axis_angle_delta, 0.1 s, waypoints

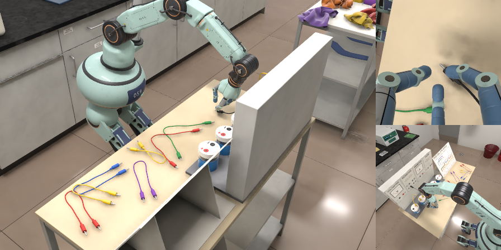R 482 -33 49, -43 12 -90, 86 -24 -44, 25, tips 0 -20 147, 18 10 146, -18 10 147. Base. Camera 1004 -1303 984, -37 70 -61, 88 48 2

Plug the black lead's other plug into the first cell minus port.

position: 0.4 0.0 -1.0; rotation: -0.04 -1.00 0.04 0.1; gripper: 2.4; thumb: 0.0 0.0 0.0; index: 0.0 0.0 0.0; middle: 0.0 0.0 0.0
base: -0.1 0.0 0.0
